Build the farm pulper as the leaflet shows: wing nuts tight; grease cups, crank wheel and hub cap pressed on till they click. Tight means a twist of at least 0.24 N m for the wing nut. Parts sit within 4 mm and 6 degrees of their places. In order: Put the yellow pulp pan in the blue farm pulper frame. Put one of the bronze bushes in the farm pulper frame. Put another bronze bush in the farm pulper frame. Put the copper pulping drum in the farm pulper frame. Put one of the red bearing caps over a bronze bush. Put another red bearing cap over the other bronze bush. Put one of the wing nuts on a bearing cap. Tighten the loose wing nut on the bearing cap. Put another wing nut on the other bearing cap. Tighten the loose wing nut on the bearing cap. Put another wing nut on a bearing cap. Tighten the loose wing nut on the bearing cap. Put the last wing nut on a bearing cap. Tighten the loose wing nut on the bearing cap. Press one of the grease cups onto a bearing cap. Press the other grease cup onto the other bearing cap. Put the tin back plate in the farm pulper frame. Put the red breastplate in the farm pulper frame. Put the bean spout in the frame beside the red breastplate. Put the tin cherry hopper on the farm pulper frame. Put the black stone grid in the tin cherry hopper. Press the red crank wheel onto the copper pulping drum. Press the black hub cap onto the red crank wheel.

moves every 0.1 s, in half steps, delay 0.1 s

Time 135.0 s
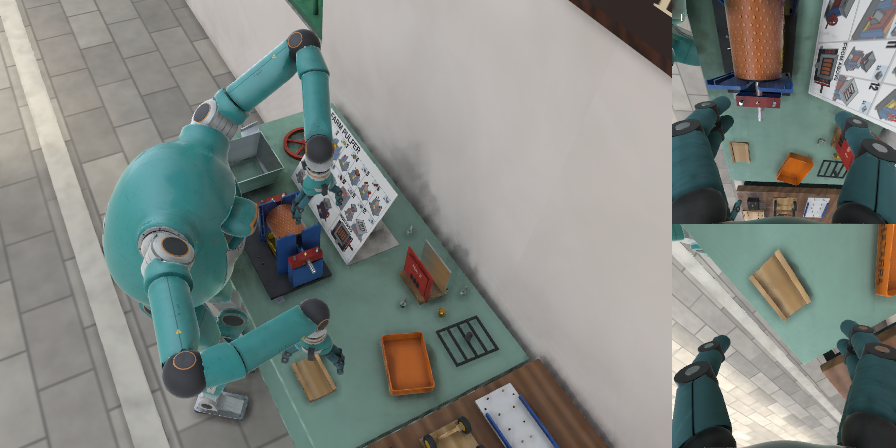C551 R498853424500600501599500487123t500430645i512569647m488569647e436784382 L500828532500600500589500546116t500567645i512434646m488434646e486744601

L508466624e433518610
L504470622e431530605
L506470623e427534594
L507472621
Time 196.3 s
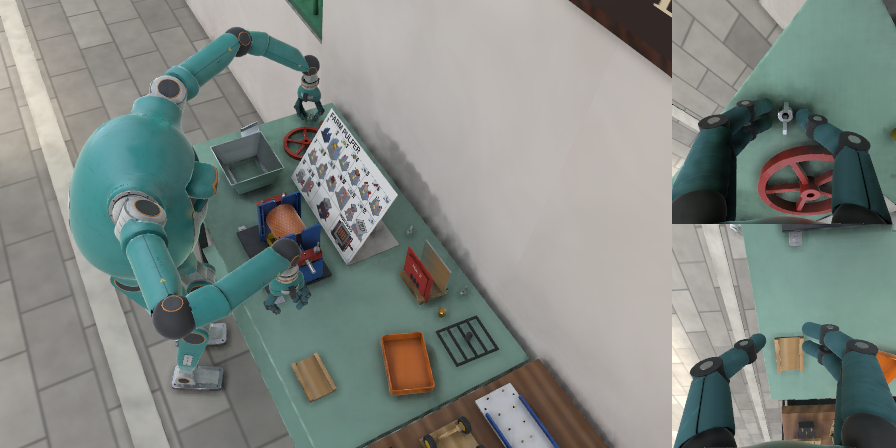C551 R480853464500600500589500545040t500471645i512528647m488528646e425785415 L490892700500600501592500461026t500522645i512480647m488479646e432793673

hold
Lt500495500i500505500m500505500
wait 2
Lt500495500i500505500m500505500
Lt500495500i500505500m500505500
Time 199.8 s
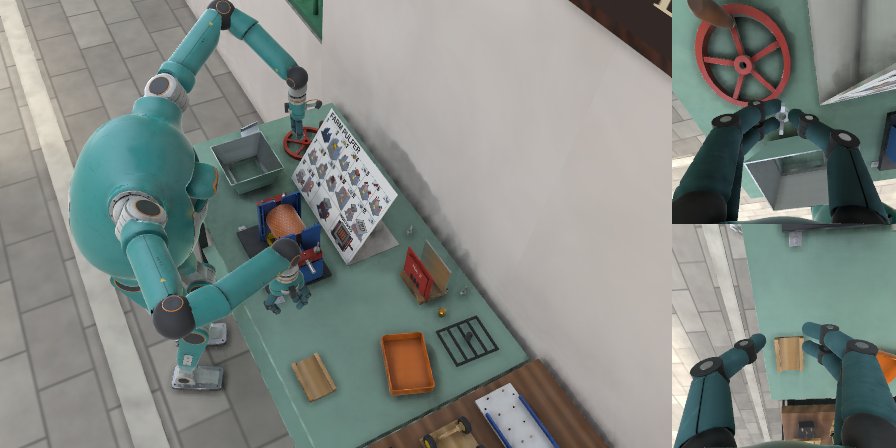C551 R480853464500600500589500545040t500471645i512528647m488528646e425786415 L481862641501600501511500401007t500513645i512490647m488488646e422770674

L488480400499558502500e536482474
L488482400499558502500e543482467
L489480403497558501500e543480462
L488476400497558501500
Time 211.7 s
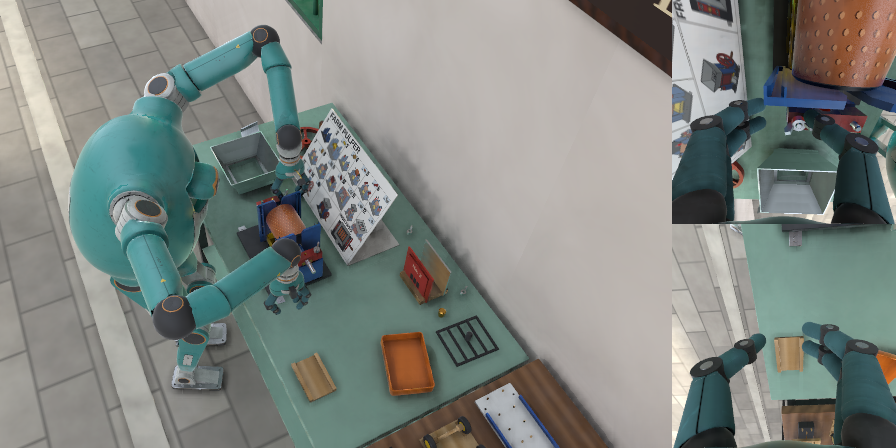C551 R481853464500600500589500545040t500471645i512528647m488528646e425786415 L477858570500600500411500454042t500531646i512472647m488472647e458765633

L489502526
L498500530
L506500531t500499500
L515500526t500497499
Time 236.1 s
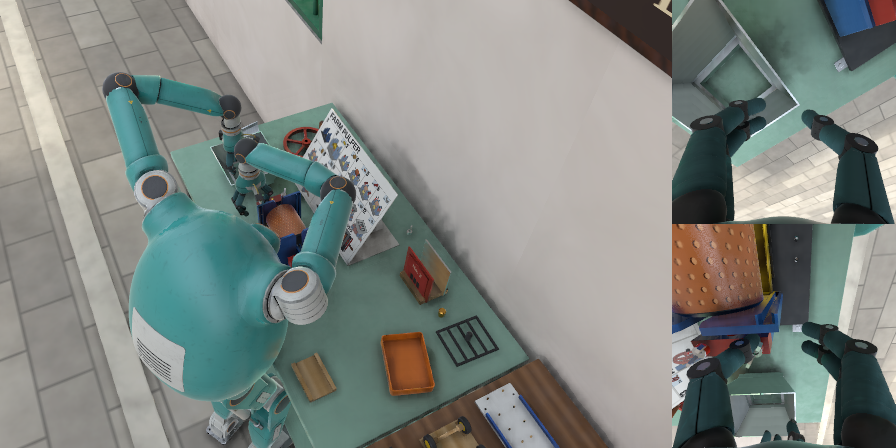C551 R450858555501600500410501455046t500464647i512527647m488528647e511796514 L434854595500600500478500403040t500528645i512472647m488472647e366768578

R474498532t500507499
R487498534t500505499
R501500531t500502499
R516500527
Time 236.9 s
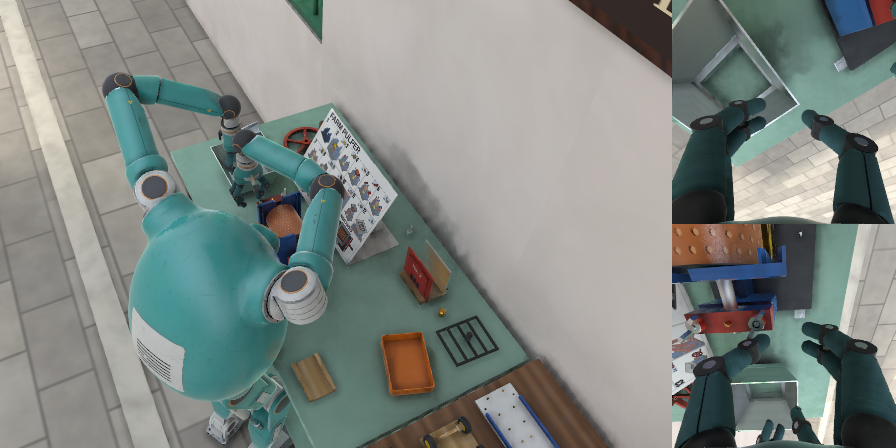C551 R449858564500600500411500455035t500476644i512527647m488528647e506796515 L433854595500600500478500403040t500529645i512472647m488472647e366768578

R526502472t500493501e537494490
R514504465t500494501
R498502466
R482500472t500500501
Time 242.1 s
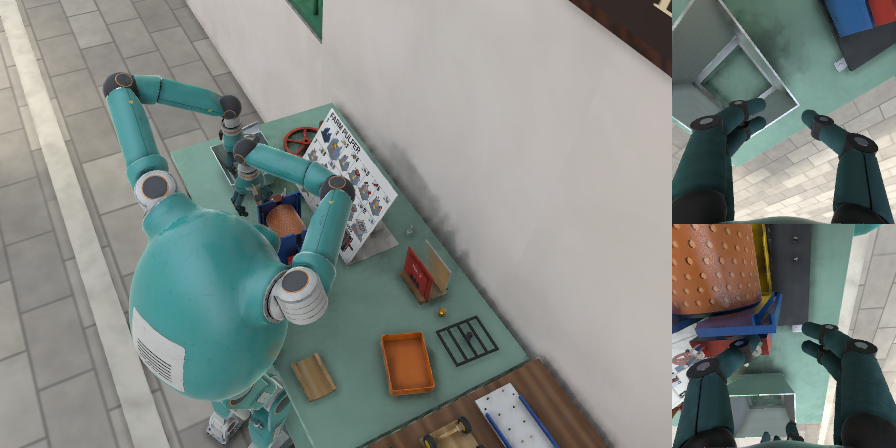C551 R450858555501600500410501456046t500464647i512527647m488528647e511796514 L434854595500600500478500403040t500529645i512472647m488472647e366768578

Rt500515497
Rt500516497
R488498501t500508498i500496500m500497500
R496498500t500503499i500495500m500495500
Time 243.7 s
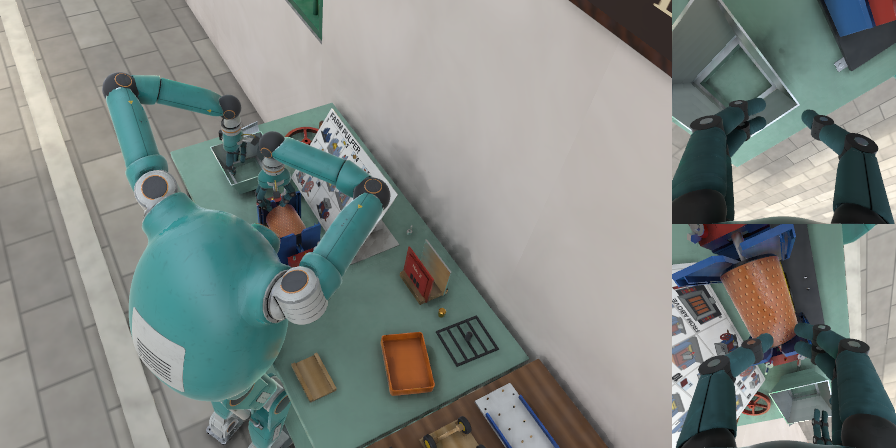C551 R471840542500600501401500485024t500479645i512520646m488520646e535786503 L434854595500600500478500403040t500529645i512472647m488472647e366768578

R612510476498554499500e578500430
R615516488498554499500e570502428
R619518494498554499500e563506428
R614520496500550500500
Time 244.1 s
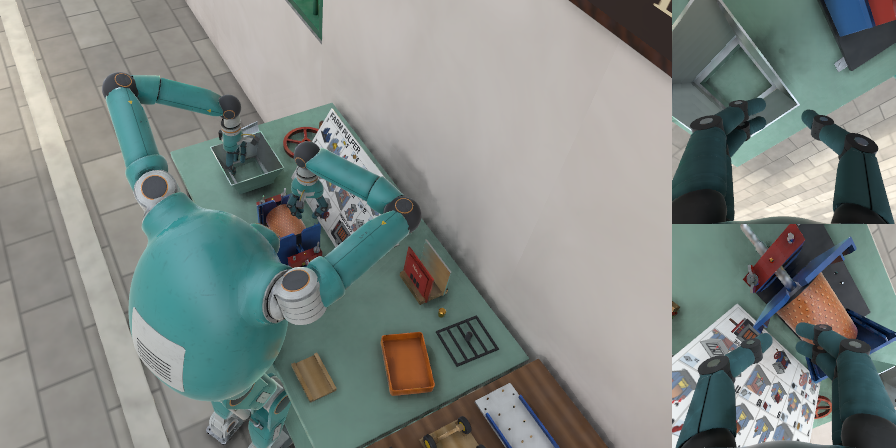C551 R495841535500600500403500525025t500478645i512521646m488521646e553787487 L434854595501600500478500403040t500529645i512472647m488472647e366768578

R609518496500544500500
R597512498500534500500
R582508497498526499500
R548504500499514497500
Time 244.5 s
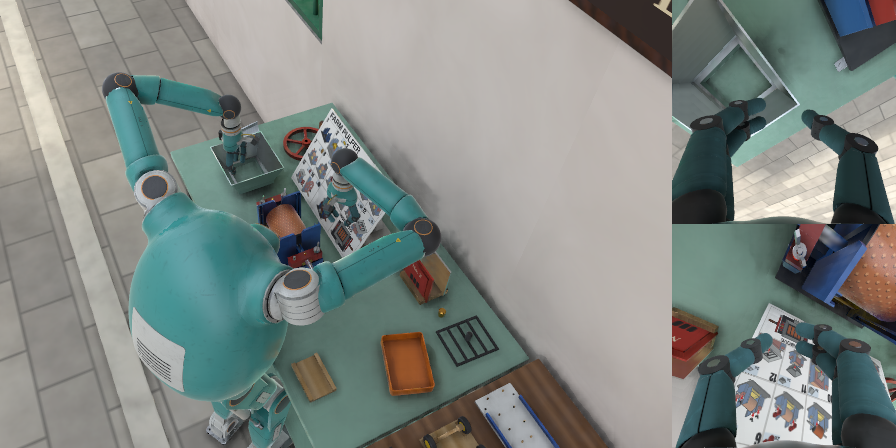C551 R518845534499600500417499555025t500478645i512521646m488521646e562789473 L434854595500600500478500403040t500529645i512472647m488472647e366768578

R515502500501504498500
hold
R500498500500500500500
hold
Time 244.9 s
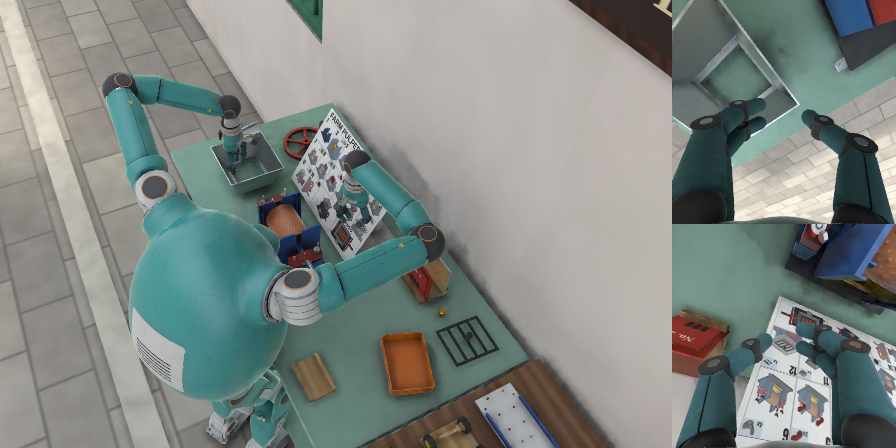C551 R525846534500600500420500560025t500478645i512521646m488521646e564790470 L434854595500600500478500403040t500529645i512472647m488472647e366768578

R500500500
B502504504
B506511513
B510520522
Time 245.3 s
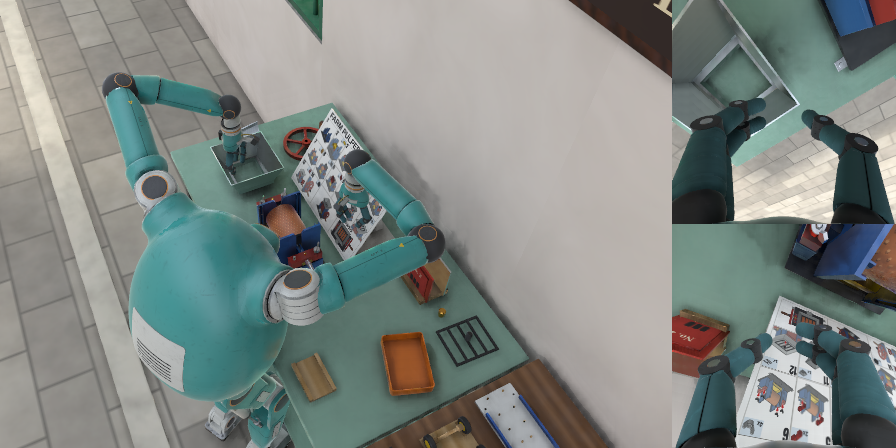C551 R524846534500600500420500560025t500478645i512521646m488521646e564789471 L433853596500600500478500402040t500529645i512472647m488472647e365768578

B513526529
B515530533
B516531535
B515530533
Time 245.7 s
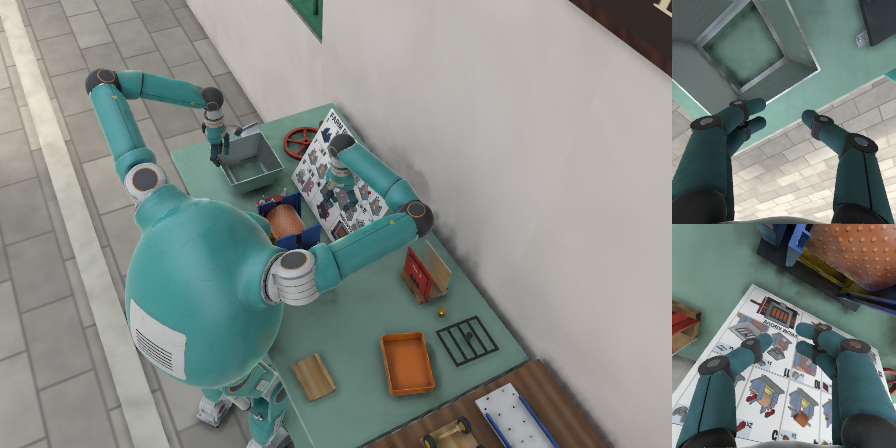C551 R513846552500600500415500553025t500478645i512521646m488521646e558790491 L417854606500600500486500401040t500529645i512472647m488472647e351768582

B512526529
B509519521
B505510512
hold
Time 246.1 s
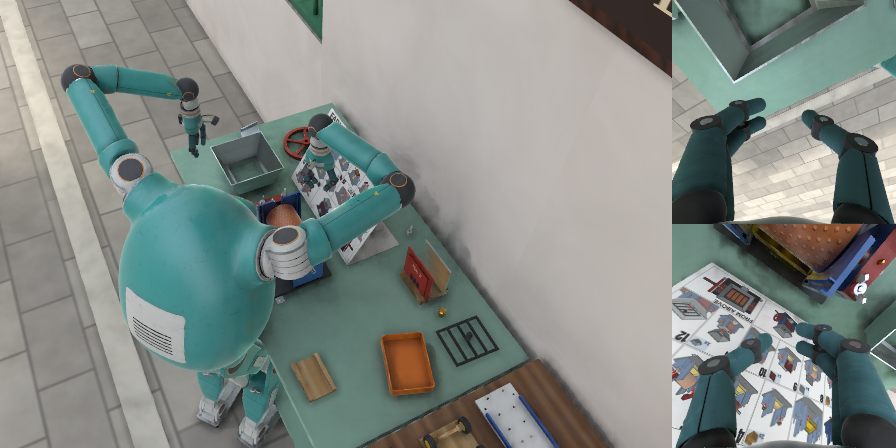C551 R499846569500600500411500546025t500478645i512521646m488521646e549790513 L399854615501600500495500400040t500529645i512472647m488472647e336768586

hold
hold
hold
hold
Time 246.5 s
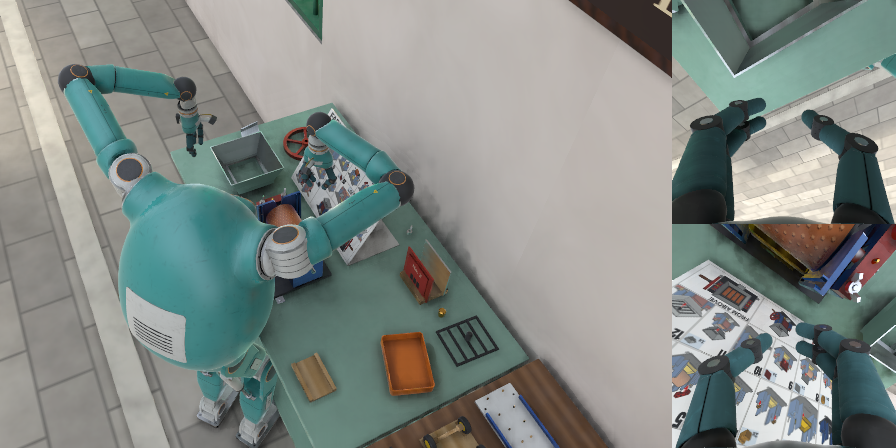C551 R499846570500600500411500545025t500478645i512521646m488521646e549789514 L399853614500600500495500400040t500529645i512472647m488472647e335768586

hold
hold
hold
Re498472499
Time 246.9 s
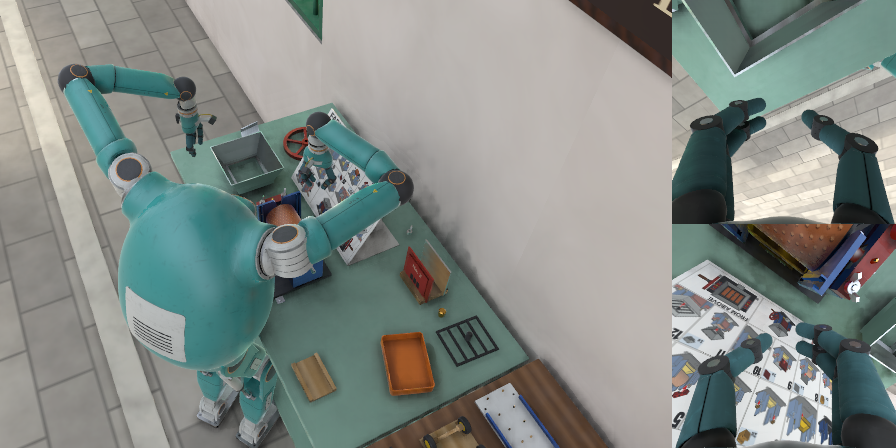C551 R499846570500600500411500545025t500478645i512521646m488521646e549790514 L398854615500600500495500400040t500529645i512472647m488472647e335768586

Re492442499
Re489430495
Re485430495
Re481434498
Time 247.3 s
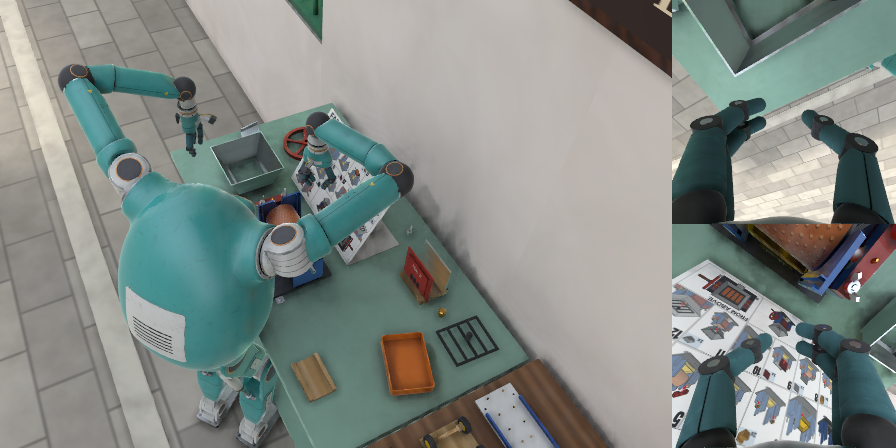C551 R499846570500600500411500545025t500478645i512521646m488521646e547780514 L398853615501600500495500400040t500529645i512472647m488472647e335768586

Re477434498
Re474436499
Re470436499
Re463440503
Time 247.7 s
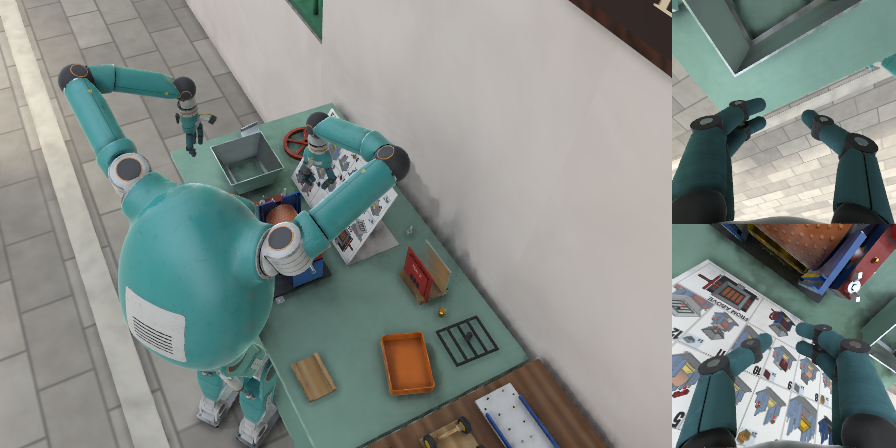C551 R499846570500600500411500545026t500478645i512521646m488521646e543765513 L398854615500600500495500400040t500529645i512472647m488472647e335768586

Re461438500
Re457444503
Re455446502
Re450448504
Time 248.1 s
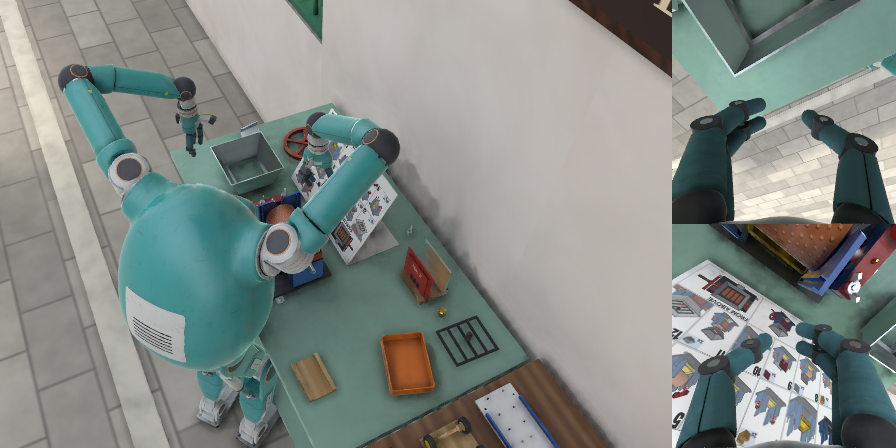C551 R499846570500600500411500545026t500478645i512521646m488521646e534753514 L398854615500600500495500400040t500529645i512472647m488472647e335768586

Re449454506
Re447456507
Re447462507
Re464476506
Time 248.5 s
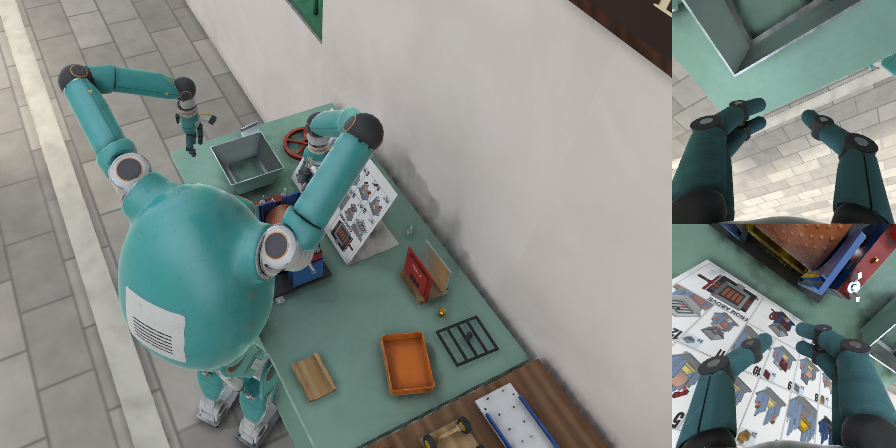C551 R499846570500600500411500545026t500478645i512521646m488521646e523743515 L398854615500600500495500400040t500529645i512472647m488472647e335768586

hold
hold
hold
hold
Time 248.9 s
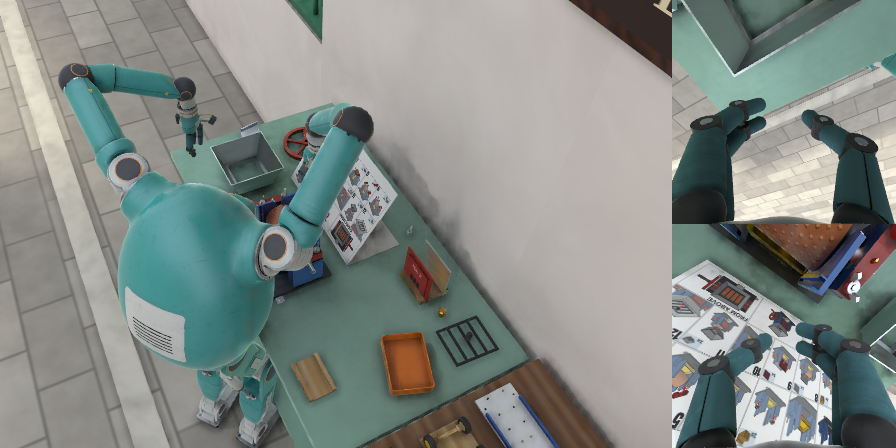C551 R499846570500600500411500545026t500478645i512521646m488521646e519740516 L398854615500600500495500400040t500529645i512472647m488472647e335767586

R496452500e519494478
R495406502e539492458
R507382499e555498446
R528376497e552498442
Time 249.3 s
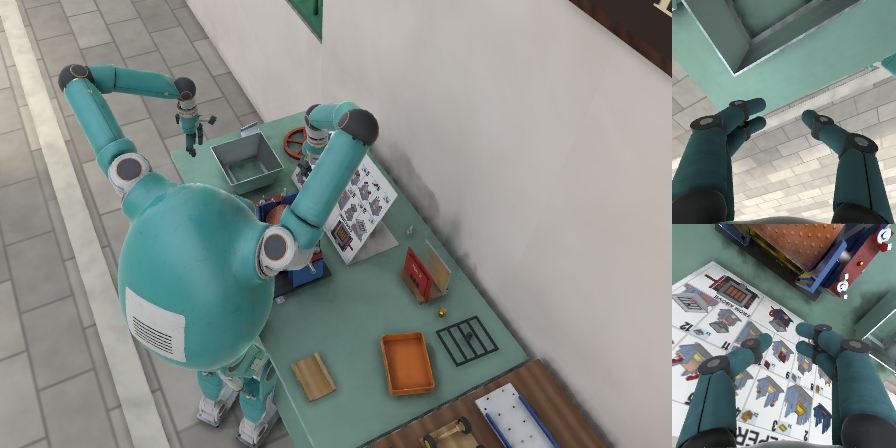C551 R498836570500600500411500545026t500478645i512521646m488521646e523739511 L398854615500600500495500400040t500529645i512472647m488472647e335769586

R565404492
R600436492
R620466491e546518455
R627492487e545524459
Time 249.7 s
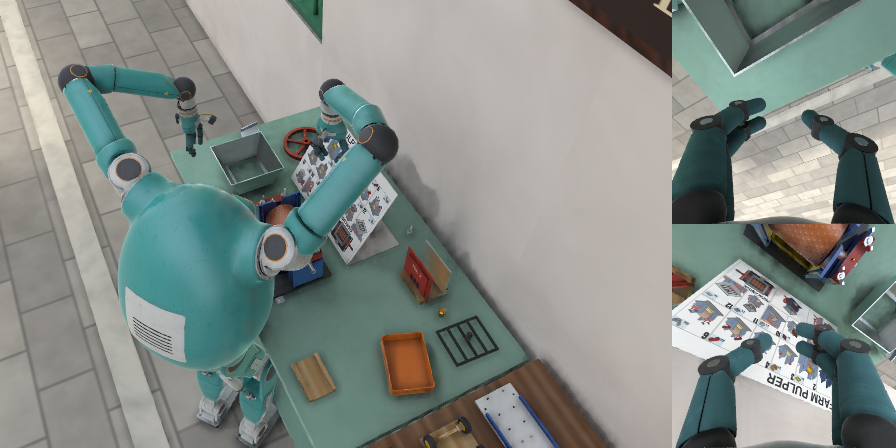C551 R511815569500600501411500545026t500478645i512521646m488521646e534740499 L398854615500600500495500400040t500529645i512472647m488472647e335768586

R630500488e541528468
R633496492e533526475
R629496490e533532480
R632504485e537542486
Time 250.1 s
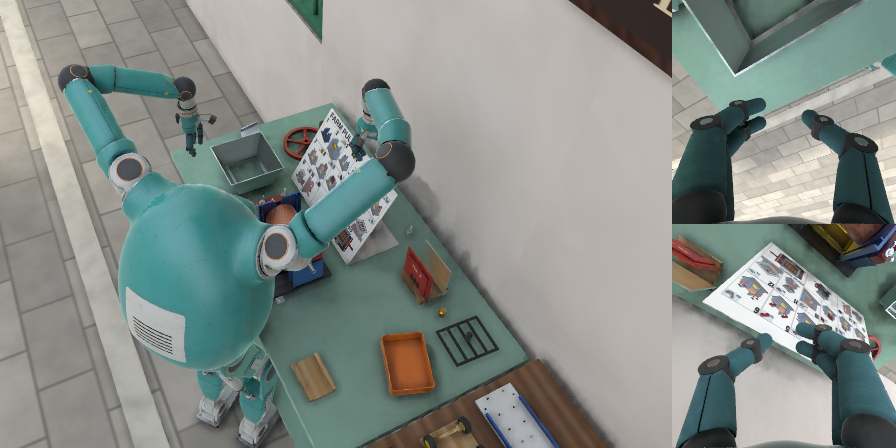C551 R539813566499600500411499545026t500478645i512521646m488521646e542745492 L398853615501600500495500400040t500529645i512472647m488472647e335768586

R628514487e533542495
R621534493e521540507
R598568496e520544513
R570602496e521548512
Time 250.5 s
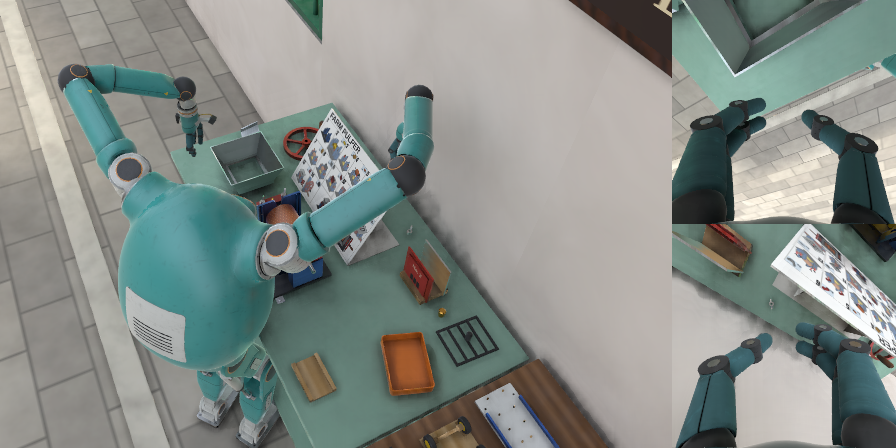C551 R566816563499600500411499545026t500478645i512521646m488521646e549754491 L399854615500600500495500400040t500529645i512472647m488472647e335768586

R538620498e517544510
R513626499
R500622500
R497628497e512548518
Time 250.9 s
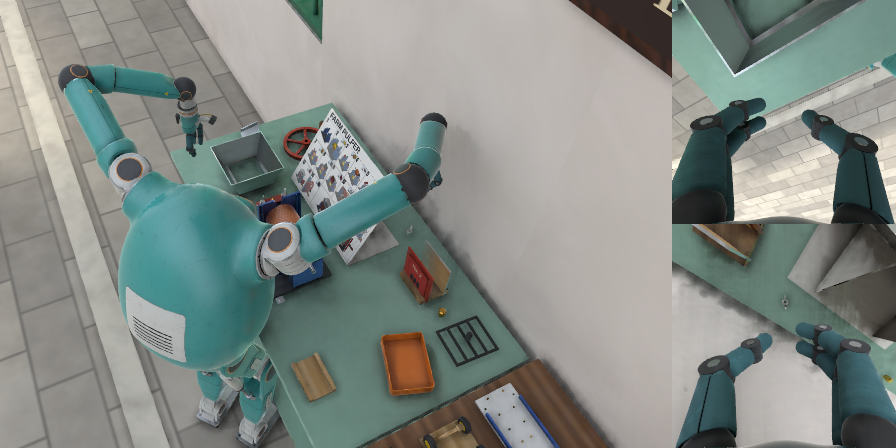C551 R576840562500600500411500545026t500478645i512521646m488521646e553764494 L398854615500600500495500400040t500529645i512472647m488472647e335768586

R496628500e507550523
R497622503e505556528
R498608499e505554524
R499586497e503546519
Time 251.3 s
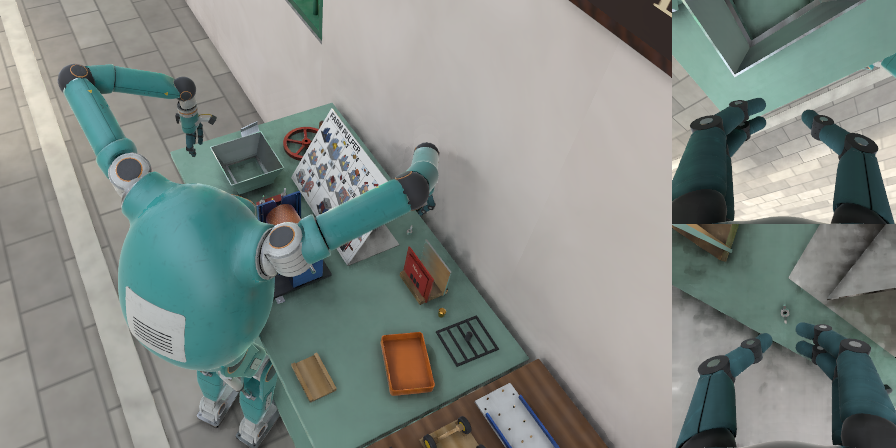C551 R576868562500600500411500545026t500478645i512521646m488521646e555776499 L398854615500600500495500400040t500529645i512472647m488472647e335768586

R499552497
hold
hold
hold
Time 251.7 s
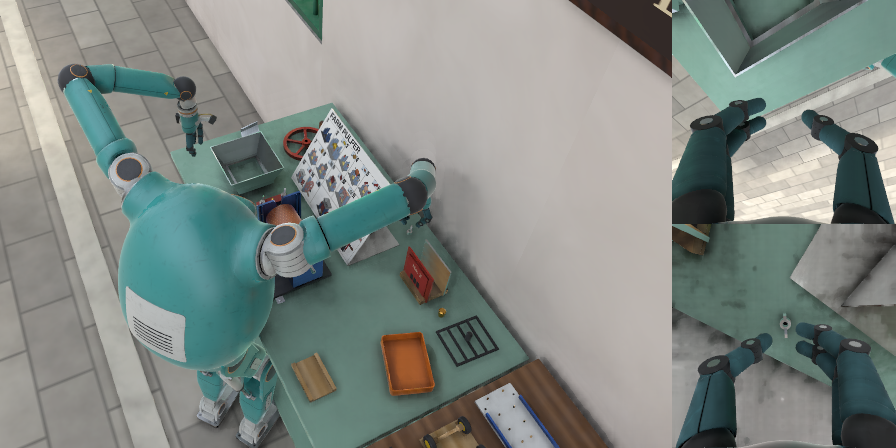C551 R576880562500600500411500545026t500478645i512521646m488521646e555782502 L398854615500600500495500400040t500529645i512472647m488472647e335768586

R497528501500498500500
R495554502500496500500
R497552501
R501530503
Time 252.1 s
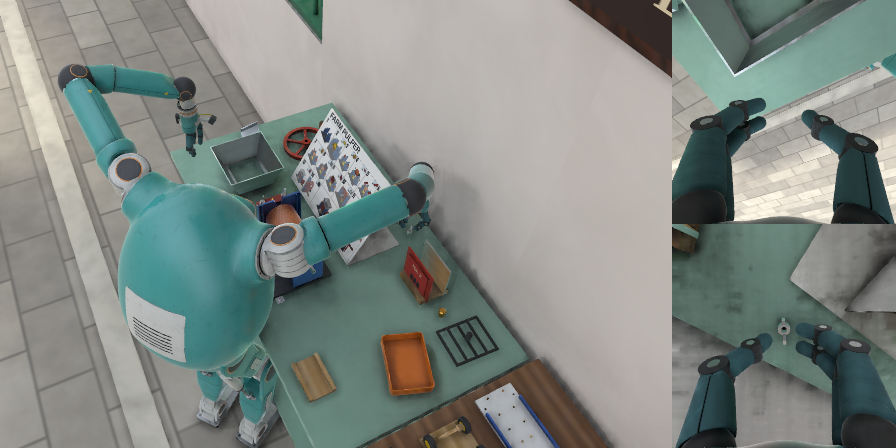C551 R575886562500600500410500544026t500478645i512521646m488521646e555786503 L398854615500600500495500400040t500529645i512472647m488472647e335768586

R499524502
R500524500
R500516500
hold
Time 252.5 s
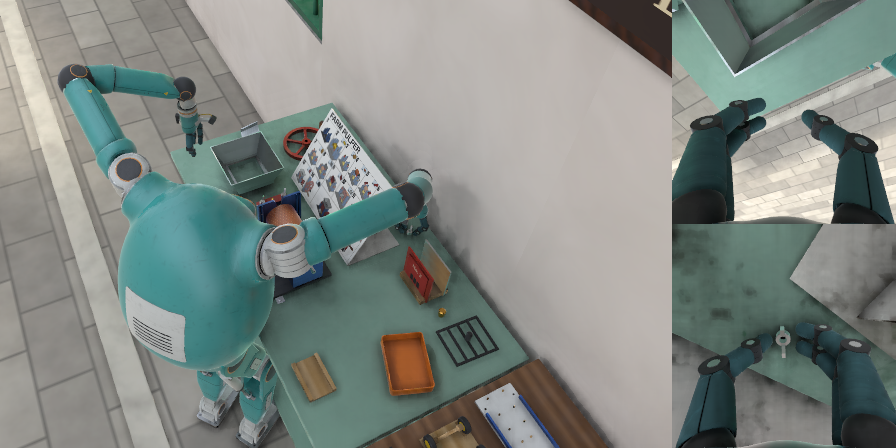C551 R575892562500600500410500544025t500478645i512521646m488521646e555791504 L398854615500600500495500400040t500529645i512472647m488472647e335768586

hold
Rt500504500i500496500m500496500
hold
hold
R498506499t500504500i500496500m500496500
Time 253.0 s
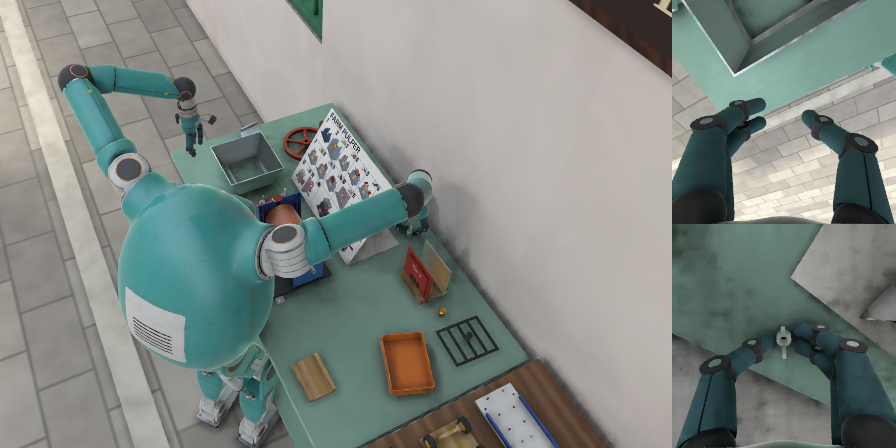C551 R575892562500600500410500544021t500480645i512518646m488518646e555791505 L398854615500600500495500400040t500529645i512472647m488472647e335768586

Rt500504500i500496500m500496500
Rt500504500
Rt500505500i500496500m500496500
Rt500505500i500496500m500496500
Rt500505500
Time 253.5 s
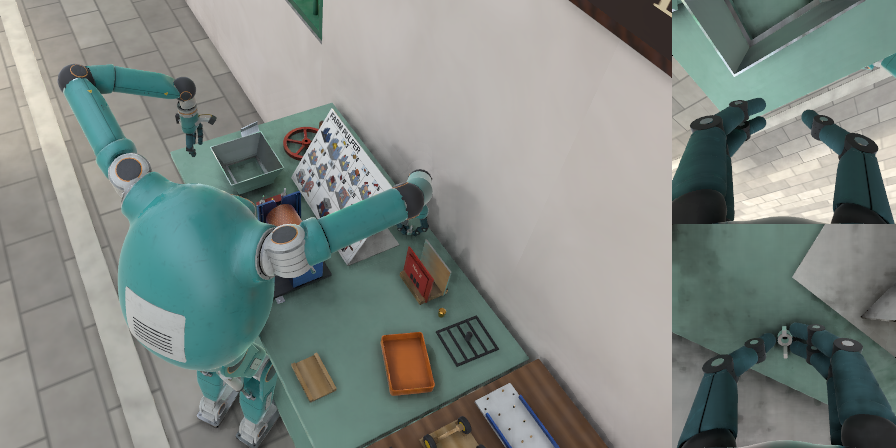C551 R575892562501600500410501544014t500482646i512514646m488514646e555791505 L398854615500600500495500400040t500529645i512472647m488472647e335768586

Rt500505500i500496501m500496501
Rt500506499i500496500m500496500
Rt500501499i500495500m500499500
Rt500504498i500498499m500498499
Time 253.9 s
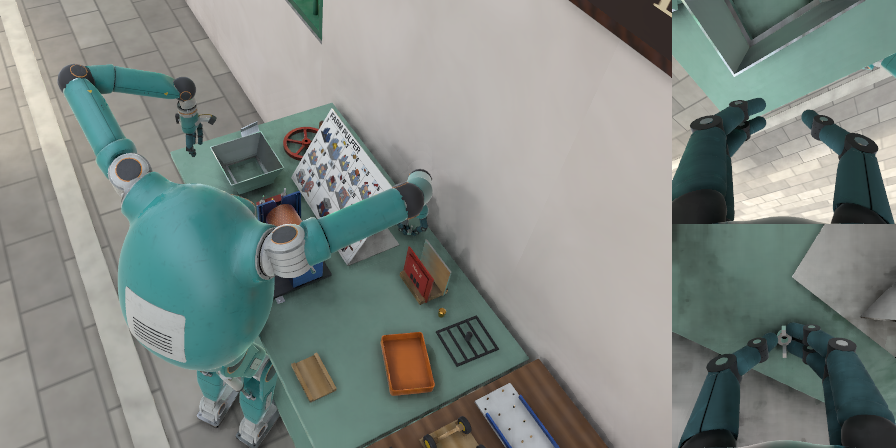C551 R575892562501600500410501544009t500485646i512510647m488510647e555791505 L398854615500600500495500400040t500529645i512472647m488472647e335768586

Rt500507497i500497498m500496498
Rt500511496i500496497m500494497
hold
Ri500495498
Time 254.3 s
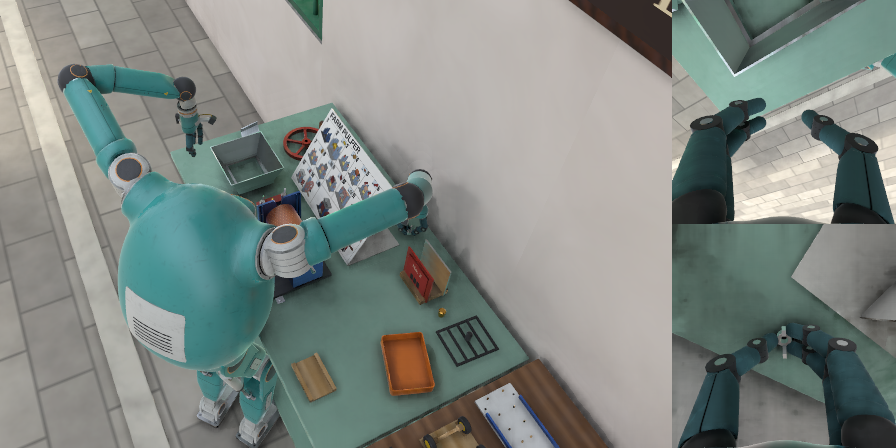C551 R575892562501600500410500544007t500485645i512509646m488509646e555791505 L398854615500600500495500400040t500529645i512472647m488472647e335768586

R496498498
R496484498e498484499
R500472500e500474496
R500464500
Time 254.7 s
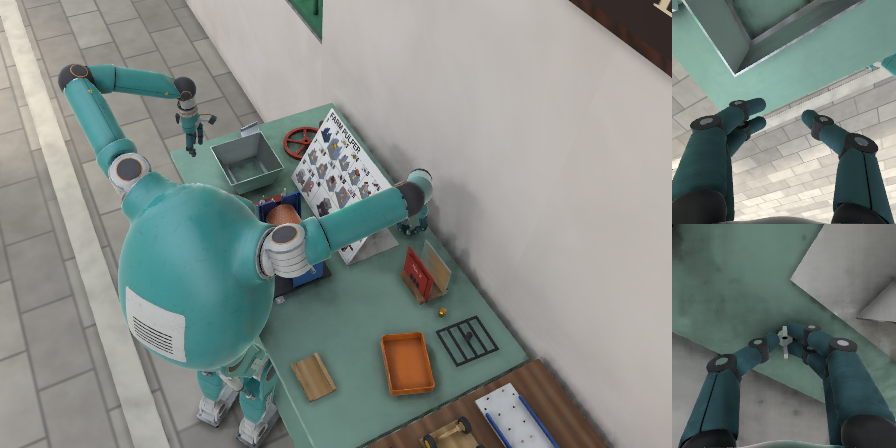C551 R575890562500600500410500544007t500486645i512510646m488510646e555789504 L398853615500600500495500400040t500529645i512472647m488472647e335768586

R500456496
R502426501500496500500
R497406501500490500500e500446476
R494390499500486500500e497438472
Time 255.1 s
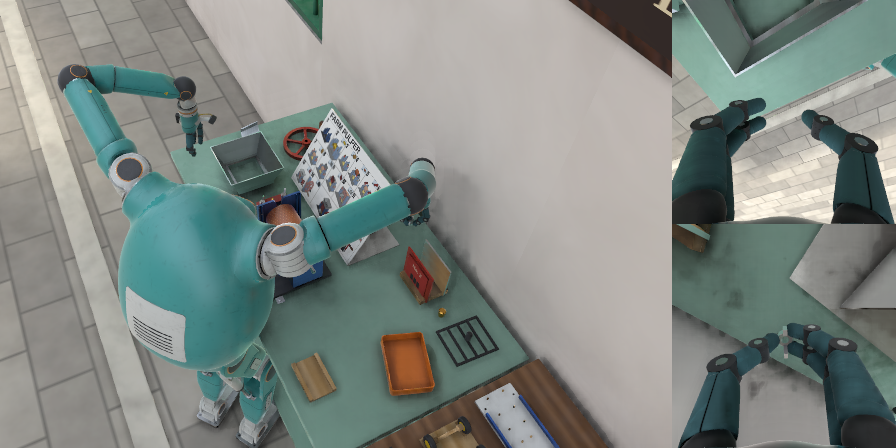C551 R575877562500600500409500542007t500487645i512510646m488510646e555782501 L398854615500600500495500400040t500529645i512472647m488472647e335768586

R494378499500482500500e495438472
R498374499499478502500e494446473
R504372500497476501500e491452476
R507374499498474499500e490458482
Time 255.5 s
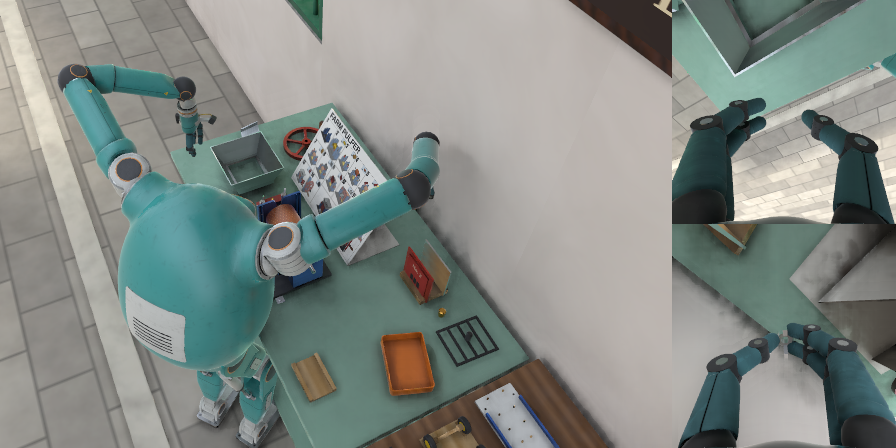C551 R574851562500600501404500528007t500487645i512510646m488510646e554769495 L398854615500600500495500400040t500529645i512472647m488472647e335768586

R502374501500472500500e489460486
R492378503499472502500e484460493
R464394506497472501500
R426416508500470500500
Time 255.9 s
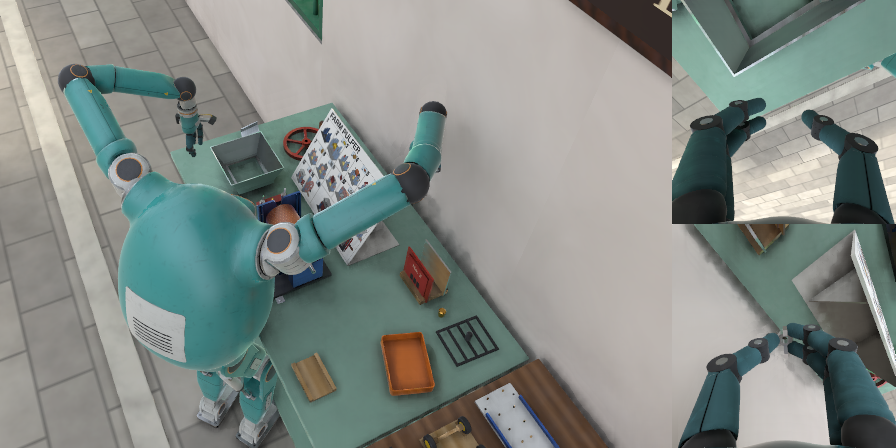C551 R573824562500600501400500508007t500487645i512510646m488510646e552760491 L398854615500600500495500400040t500529645i512472647m488472647e335768586

R396450508500470500500
R379476507500470500500t500507497i500493497m500493497e484468497
R373492509498472499500e481470507
R372498513500472500500e478476519
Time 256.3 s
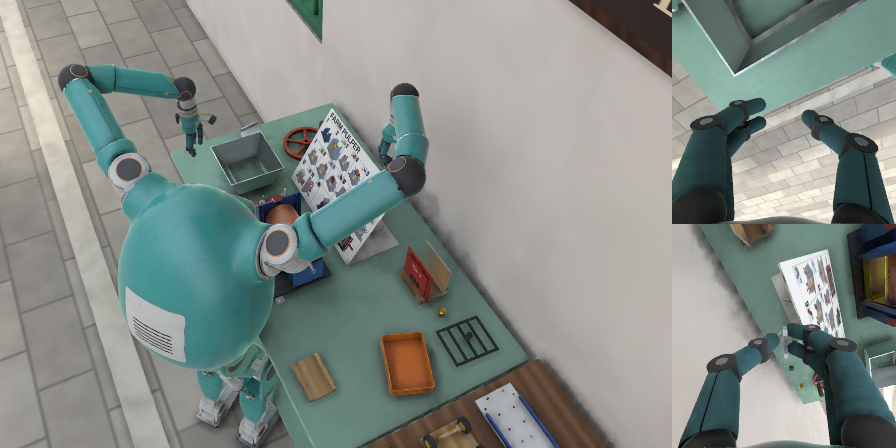C551 R551814564500600501401500485007t500487645i512510646m488510646e548753489 L398853615500600500495500400040t500529645i512472647m488472647e335768586

R373510513499474502500e479482528
R375520510499474502500e478486534
R392542506499476502500e482496536
R419570505499480502500e489508534
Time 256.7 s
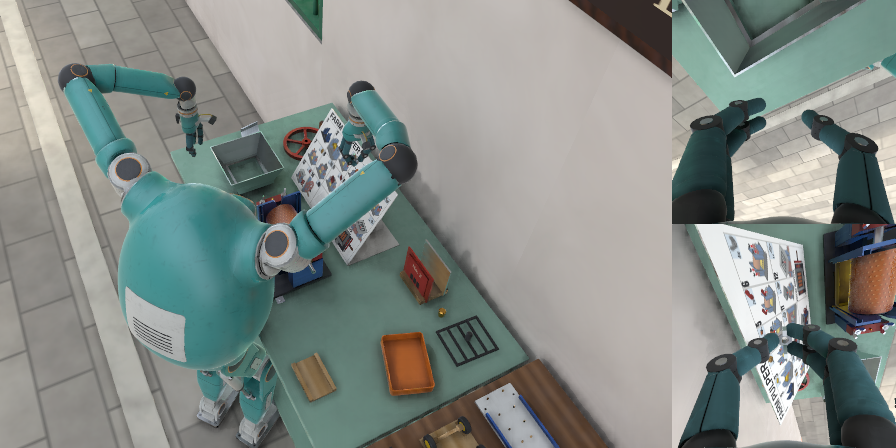C551 R524817567501600500406501466007t500486645i512510646m488510646e543748495 L398854615500600500495500400040t500529645i512472647m488472647e335768586

R451586502499482502500e499522532
R480586500501486503500e506530527
R498564499502490501500
R503530499
